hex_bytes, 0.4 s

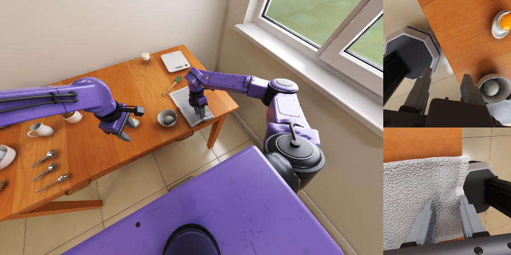R 48 593 408, 17 95 -28, 53 -32 -78, 37. L -244 446 222, 0 100 0, 13 0 99, 47. Camera 1388, 0 88 48, 100 0 0

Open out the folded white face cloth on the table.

78F88E6FE90B8EF2859B58008008008008008007FC
